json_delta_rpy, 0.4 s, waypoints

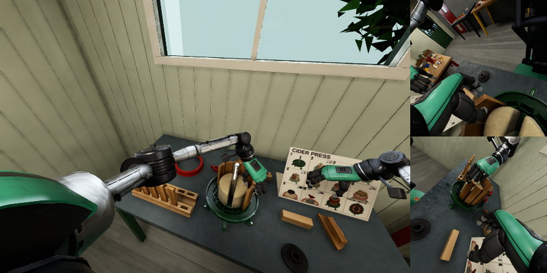R 563 -266 271, 0 0 -100, 13 99 0, 65, tips 15 6 124, 21 87 126, 4 87 126, -13 87 122, -27 89 109. L 486 -5 244, 3 -1 -100, 48 88 1, 37, tips 15 -21 124, 24 -72 125, 6 -72 125, -10 -41 65, -22 -40 58. Base. Camera 82 34 771, 75 32 -58, 39 -92 0

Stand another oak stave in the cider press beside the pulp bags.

{"right": {"position": {"x": -0.2, "y": 0.2, "z": 0.2}, "grip": 0.67, "thumb": {"thumb_x": -0.2, "thumb_y": -0.1, "thumb_z": 0.0}, "middle": {"middle_x": 0.0, "middle_y": 0.2, "middle_z": 0.0}, "ring": {"ring_x": 0.0, "ring_y": 0.8, "ring_z": 0.0}, "little": {"little_x": 0.0, "little_y": -0.4, "little_z": 0.0}}, "left": {"position": {"x": -2.1, "y": 0.3, "z": 24.2}, "rotation": {"roll": -0.2, "pitch": 0.5, "yaw": 0.5}, "thumb": {"thumb_x": 0.2, "thumb_y": 0.3, "thumb_z": -0.3}, "index": {"index_x": -0.1, "index_y": -0.2, "index_z": 0.0}, "middle": {"middle_x": -0.1, "middle_y": 0.6, "middle_z": -0.1}, "ring": {"ring_x": 0.0, "ring_y": 1.0, "ring_z": 0.7}, "little": {"little_x": 0.9, "little_y": 0.0, "little_z": 1.6}}}
